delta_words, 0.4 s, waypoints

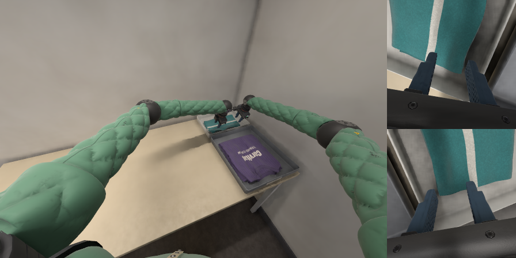R 372 650 869, -10 95 29, -34 -31 89, 40. L 188 650 800, -10 95 29, 33 31 -89, 40. Base. Camera 745, 0 66 75, 100 0 0

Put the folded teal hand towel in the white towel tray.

R left 5 up 36 away 10 tipnear 1 open 10 L left 4 up 37 away 9 tipnear 1 open 10 B500500500
